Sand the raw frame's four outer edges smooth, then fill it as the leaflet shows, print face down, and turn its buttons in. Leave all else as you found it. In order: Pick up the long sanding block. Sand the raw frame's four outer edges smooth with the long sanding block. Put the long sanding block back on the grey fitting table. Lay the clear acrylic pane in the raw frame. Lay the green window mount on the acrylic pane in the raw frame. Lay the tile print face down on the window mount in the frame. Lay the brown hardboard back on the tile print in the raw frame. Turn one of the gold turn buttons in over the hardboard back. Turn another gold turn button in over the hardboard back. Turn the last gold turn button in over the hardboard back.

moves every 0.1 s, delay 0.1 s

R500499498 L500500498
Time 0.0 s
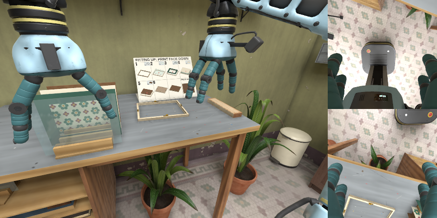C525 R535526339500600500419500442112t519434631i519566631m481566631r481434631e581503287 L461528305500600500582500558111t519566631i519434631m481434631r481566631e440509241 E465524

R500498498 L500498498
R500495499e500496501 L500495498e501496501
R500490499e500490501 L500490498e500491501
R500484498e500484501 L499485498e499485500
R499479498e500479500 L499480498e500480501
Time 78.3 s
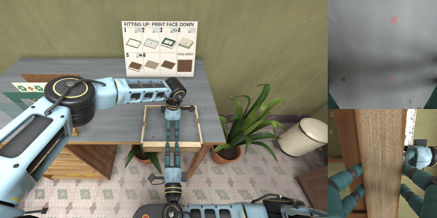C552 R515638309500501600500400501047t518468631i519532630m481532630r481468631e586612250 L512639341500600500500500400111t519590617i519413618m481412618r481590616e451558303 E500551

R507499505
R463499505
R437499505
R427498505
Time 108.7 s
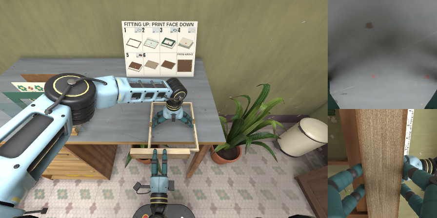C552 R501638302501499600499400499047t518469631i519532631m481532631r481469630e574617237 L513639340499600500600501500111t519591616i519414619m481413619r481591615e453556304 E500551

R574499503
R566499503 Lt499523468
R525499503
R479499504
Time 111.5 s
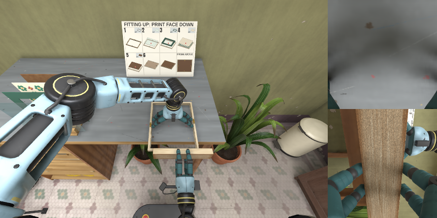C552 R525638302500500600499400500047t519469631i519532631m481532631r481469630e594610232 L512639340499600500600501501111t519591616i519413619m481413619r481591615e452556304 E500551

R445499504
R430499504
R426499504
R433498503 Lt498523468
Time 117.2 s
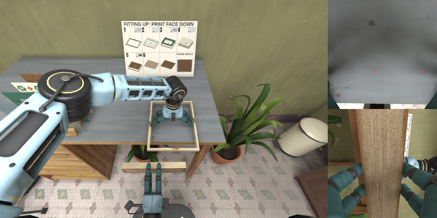C552 R494638288500501600501400501047t519469631i519532631m481532631r481469630e567616224 L512636339499600500600501501111t518591615i519414619m481413619r481591616e450554303 E500551

Ri501465487m501465487r501534487 Lt500523468
hold
hold
L500500499
L501500499
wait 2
Ri501465487m501465487r501534487
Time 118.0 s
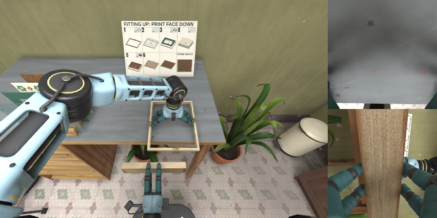C552 R494638288500501600501400501047t519469631i519532631m481532631r481469630e567616224 L512636339499600500600501501111t518591615i519413619m481413619r481591616e450554303 E500551

Ri501465487m501465487r501534487
Ri501465487m501465487r501534487
Ri501465487m501465487r501534487
Ri501465487m501465487r501534487
Ri501465487m501465487r501534487
Ri501465487m501465487r501534487
Ri501465487m501465487r501534487
Ri501465487m501465487r501534487
Ri501465487m501465487r501534487
Ri501465487m501465487r501534487
Ri501465487m501465487r501534487
Ri501465487m501465487r501534487 Lt501523468
Rt499522494i501465487m501465487r501534487
Ri501465487m501465487r501534487
Ri501465487m501465487r501534487
Ri501465487m501465487r501534487
Ri501465487m501465487r501534487
Ri501465487m501465487r501534487
Ri501465487m501465487r501534487
Ri501465487m501465487r501534487
Ri501465487m501465487r501534487
Ri501465487m501465487r501534487
Ri501465487m501465487r501534487
Ri501465487m501465487r501534487
Ri501465487m501465487r501534487
Ri501465487m501465487r501534487
Ri501465487m501465487r501534487
Ri501465487m501465487r501534487
Ri501465487m501465487r501534487
Ri501465487m501465487r501534487
Ri501465487m501465487r501534487
Ri501465487m501465487r501534487
Ri501465487m501465487r501534487 Lt502523468
Ri501465487m501465487r501534487
Ri501465487m501465487r501534487
Ri501465487m501465488r501534488 Lr500526458
Ri501465487m501465488r501534488
Ri501465487m501465487r501534487
Ri501465487m501465487r501534487
Ri501465487m501465487r501534487
Ri501465487m501465488r501534488
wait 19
Lt503523468
hold
hold
hold
hold
L500499499500479499500
L500499499500457499500
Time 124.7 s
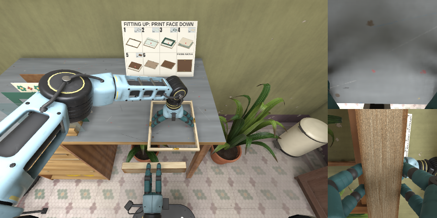C552 R494638288500501600501400501047t518469631i519532631m481532631r481469630e567616224 L512636339499600500600501502111t518591615i519413619m481413619r481591616e450554303 E500551

L500499499500441500500
L499499499500436500500
L499499499500436500500
R500500501 L500499499500436500500
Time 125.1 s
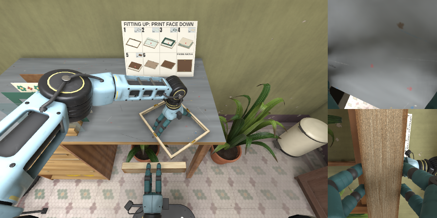C552 R494638288500501600501400501047t518469631i519532631m481532631r481469630e567616224 L512636339500600500576500565111t519591615i519413619m481413619r481591615e450554303 E500551

R499500510 L500499499500436500500
R499500520501500500500 L500500499500439500500t501523468
R499500531501501500500 L499505498499458500500
R499500537 L498510496498479500500
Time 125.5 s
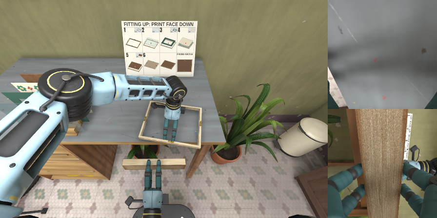C552 R494638292500500600500400500047t518469631i519532631m481532631r481469630e567617226 L512636339500600500510500599111t520592615i519413618m481413618r481592615e450554304 E500551

R499500537500501499500 L498513496t500522468
R499499532 L499511497499499500500
R500499524 L499507498t499522468
R500499517
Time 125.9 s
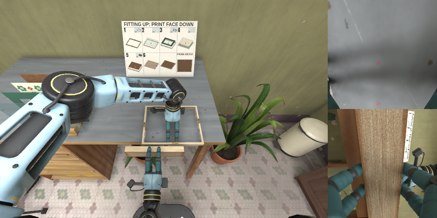C552 R494638305501499600500400499047t518469631i519532631m481532631r481469630e564617232 L512639339500600499499501600111t520592615i519414619m481413619r481592615e451555304 E500551

R500499511 Lt499522468
hold
Lt498522469
hold
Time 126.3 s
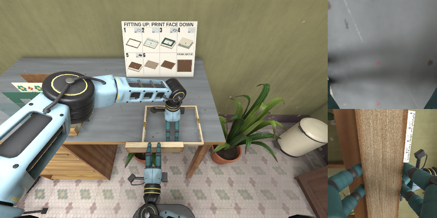C552 R493638308501500600500400500047t518469631i519532631m481532631r481469630e564617234 L512639339500600499499501600111t520592615i519414619m481414619r481592615e451556304 E500551

Lt498521470
R504500501
R524500502 Lt497522470
R548500503
R565500504
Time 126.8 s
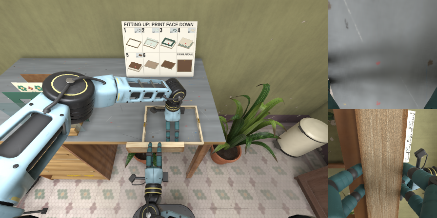C552 R496638309501500600500400500047t518469631i519532631m481532631r481469630e566617234 L512639339500600499499501600111t520592616i519414619m481414619r481592615e451556304 E500551

R572499504 Lt496521470
R573499504
R566499504
R525499504 L499507498
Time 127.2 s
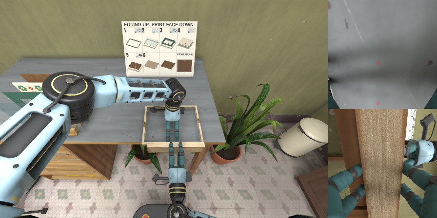C552 R518638309500500600500400500047t518469631i519532631m481532631r481469630e587613232 L512639340500600499499501600111t520592616i519414619m481414619r481592615e451556304 E500551

R479499505 Lt495521471
R444499505
R430499505 Lt495520472
R426498506
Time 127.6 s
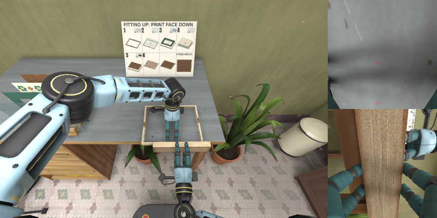C552 R518638309501500600500400500047t518469631i519532631m481532631r481469630e585613232 L511639340500600499499501600111t520592615i519414619m481414619r481592615e450556304 E500551

R434498505
R474498505 Lt494520472
R520498504 Lt494520473
R555499504
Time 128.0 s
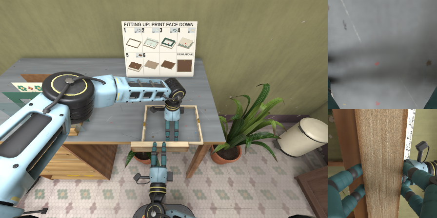C552 R498638309502499600500400499047t518468631i519532631m481532631r481469630e568617233 L512639340500600499500501600111t519592615i519414619m481414619r481592615e451556304 E500551

R571499504 Lt495519474
R575499504
R566499504
R526499505
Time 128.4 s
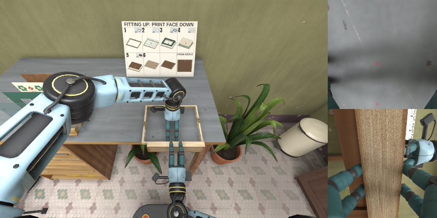C552 R518638309500500600500400500047t518468631i519532631m481532631r481469630e586613231 L512639340500600499499501600111t519592615i519414619m481414619r481592615e451556304 E500551

R479499505
R445499505
R429499505 Lt495519475
R426498505
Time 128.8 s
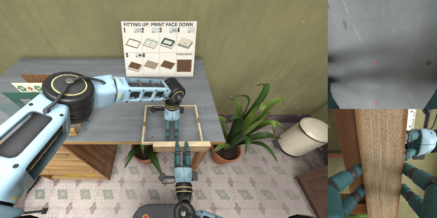C552 R518638310501500600500400500047t518468631i519532631m481532631r481469630e585613231 L511639340500600499499501600111t519592615i519414619m481414619r481592615e450556304 E500551

R434498505
R474497505
R520498504
R555499504
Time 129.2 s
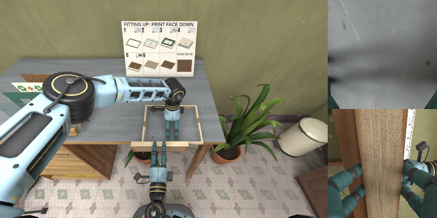C552 R498638310502499600500400499047t518468631i519532631m481532631r481469630e567617233 L512639340500600499500501600111t519592615i519414619m481414619r481592615e451556304 E500551

R571499504
R575499504
R567499504 Lt495519475
R526499505
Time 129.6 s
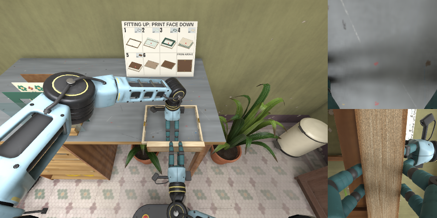C552 R518638310500500600500400500047t518468631i519532631m481532631r481469630e586613230 L512639340500600499499501600111t519592615i519414619m481414619r481592615e451556304 E500551

R479499505
R445499505
R429498505
R426498505
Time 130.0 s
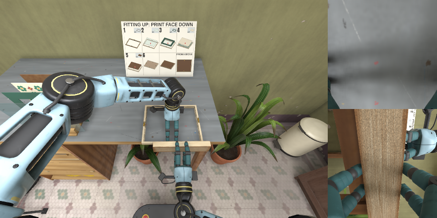C552 R518639310501500600500400500047t518468631i519532631m481532631r481469630e585613230 L511639340500600499498501600111t519592615i519414619m481414619r481592615e450556304 E500551

R433498505
R474498505
R520498504
R555498504 Lt495519475
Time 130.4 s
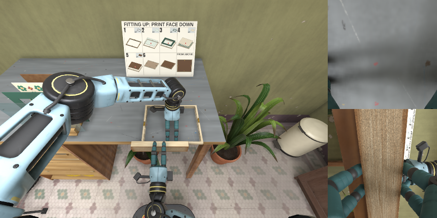C552 R498638310502499600500400499047t518468631i519532631m481532631r481469630e567617232 L512639340500600499500501600111t518592615i519414619m481414619r481592615e451556304 E500551

R571499504
R575499504
R567499504
R526499505
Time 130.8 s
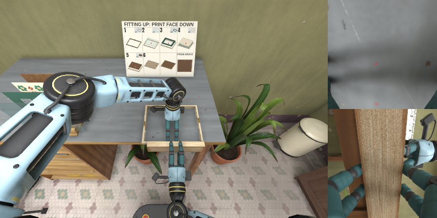C552 R518638310500500600500400500047t518468631i519532631m481532631r481469630e586613229 L512639340500600499499501600111t518592615i519415619m481414619r481592615e451556304 E500551

R479499505
R445498505
R429498505
R425498505
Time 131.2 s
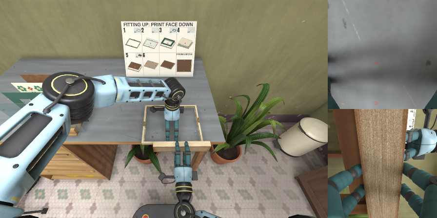C552 R518638310501500600500400500047t518468631i519532631m481532631r481469630e584613230 L511639340500600499498501600111t518592615i519415619m481414619r481592615e450556304 E500551

R433498505
R474498505
R520498504
R555498504
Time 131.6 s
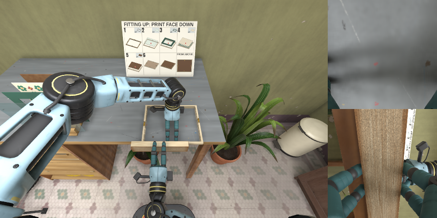C552 R498638310502499600500400499047t518468631i519532631m481532631r481469630e567617231 L512639340500600499500501600111t518592615i519415619m481414619r481592615e451556304 E500551

R571499504
R575499504 Lt496519475r500525460
R567499504
R526499505
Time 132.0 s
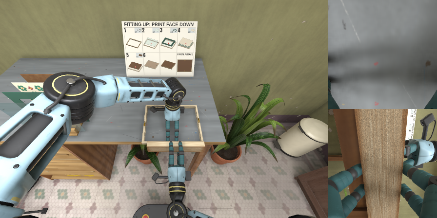C552 R518638310500500600500400500047t518468631i519532631m481532631r481469630e585613229 L512639340500600499499501600111t518592615i519415619m481414619r481592615e452556304 E500551

R480499505
R445499505
R430498505
R425498505
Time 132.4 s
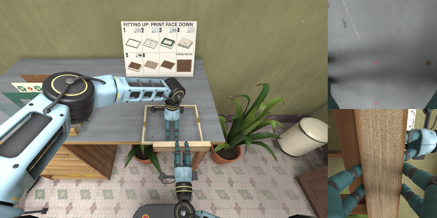C552 R518639310501500600500400500047t518468631i519532631m481532631r481469630e584613229 L511639340500600499498501600111t518592615i519415619m481414619r481592615e450556304 E500551

R433498505
R473498505 Lt497519475
R520498504
R555499504
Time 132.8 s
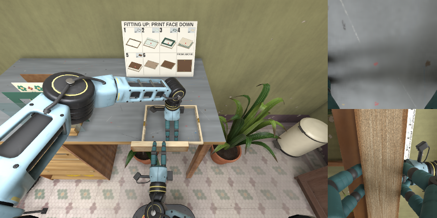C552 R498638310502499600499400499047t518468631i519532631m481532631r481469630e567617231 L512639340500600499500501600111t518592615i519415619m481414619r481592615e451556304 E500551

R572499504 Lt497519474
R575499504
R567498504
R526498505
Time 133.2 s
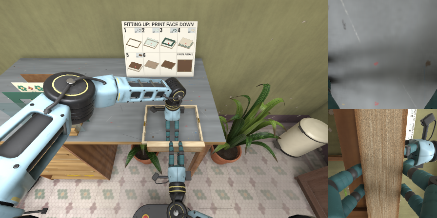C552 R518638310500500600500400500047t518468631i519532631m481532631r481469630e585613228 L512639340500600499499501600111t518592615i519415620m481414619r481592615e452556304 E500551

R480499505 Lt498519474
R445499505 Lt498519475
R429499505
R425498505 Lt498518476
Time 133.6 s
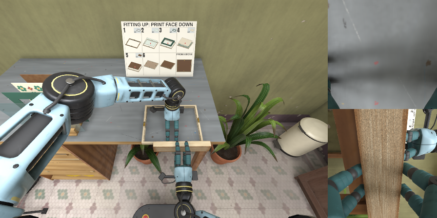C552 R518639310501500600500400500047t518468631i519532631m481532631r481469630e584613228 L511639340500600499498501600111t518592615i519415619m481414619r481592615e450556304 E500551

R433498505
R473497505
R520498504
R555499504
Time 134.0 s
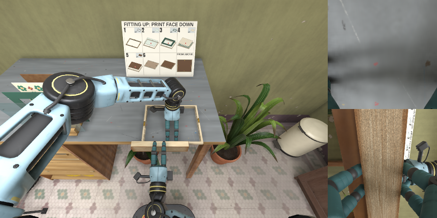C552 R498638310502499600499400499047t518468631i519532631m481532631r481469630e567617230 L512639340500600499500501600111t518592615i519415619m481414619r481592615e451556304 E500551

R572499504 Lt498518477
R575499504
R567498504 Lt499517478
R526498505
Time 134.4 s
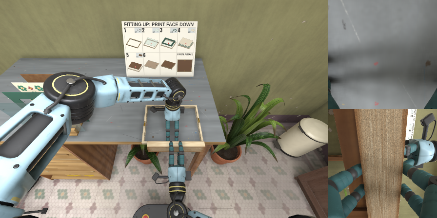C552 R518638310500500600500400500047t518468631i519532631m481532631r481469630e585613228 L512639340500600499499501600111t518592615i519415619m481414619r481592615e452556304 E500551

R483499505
R469499505
R476498505 Lt499517479
hold
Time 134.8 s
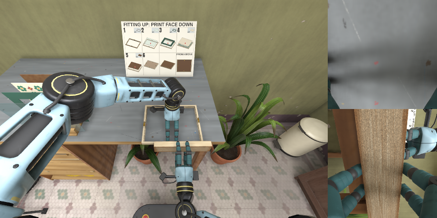C552 R520638310501500600500400500047t518468631i519532631m481532631r481469630e586613228 L511639340500600499498501600111t518592615i519415619m481414619r481592615e450556304 E500551

Lt499516480
hold
R495499505
R475499505
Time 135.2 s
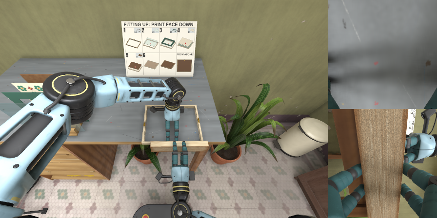C552 R518638310501500600500400500047t518468631i519532631m481532631r481469630e584613228 L511639340500600499498501600111t518592615i519414619m481414619r481592615e451556304 E500551

R451499505 Lt500515481
R433499505
R434498505
R473498505 Lt500514482
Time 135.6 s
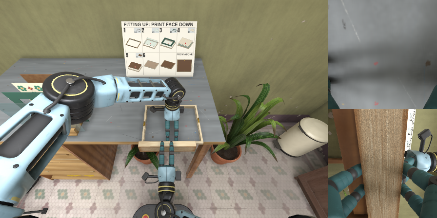C552 R503638310502499600500400499047t518468631i519532631m481532631r481469630e573616229 L511639340500600499499501600111t518592615i519414619m481414619r481592615e451556304 E500551

R520498504 Lt500513483
R555499504 Lt500512484
R572499504 Lt500511485
R575499504 Lt500511486
